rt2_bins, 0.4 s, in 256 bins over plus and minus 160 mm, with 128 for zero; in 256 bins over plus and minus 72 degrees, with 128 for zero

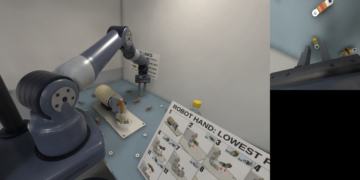R 655 229 60, 0 0 -100, -78 63 0, 27. Base. Camera 37 -369 500, 60 66 -46, 75 -66 3

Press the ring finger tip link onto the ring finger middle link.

0 127 128 97 128 128 129 193 128 128 128
